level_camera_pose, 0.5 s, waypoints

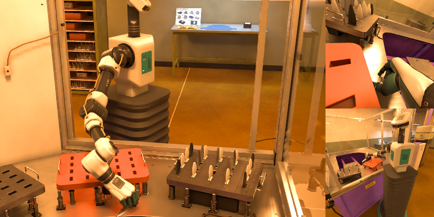R -124 864 1284, 17 95 28, 86 0 -52, 12, tips 15 28 124, 15 65 125, 6 43 74, -10 40 66, -21 39 60. Base. Camera 879, 0 35 94, 100 0 0
R469716571517595528586500448012t500500500i500500500m500500500r500500500l500500500 B500500500

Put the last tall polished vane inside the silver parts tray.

R469712571517595527586500448000t501514497i502485495m500500494r500500494l501500496
